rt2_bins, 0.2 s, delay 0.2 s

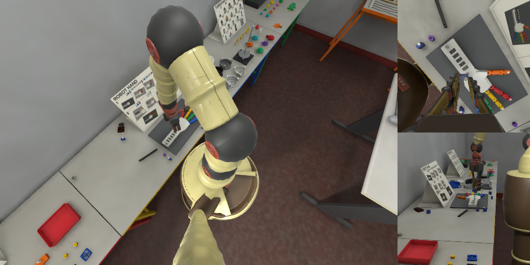R 391 -90 115, 0 -1 -100, 87 -49 1, 22. Camera 14 144 973, 26 -31 -91, -77 -64 0

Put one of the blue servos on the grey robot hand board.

0 129 144 124 128 127 157 255
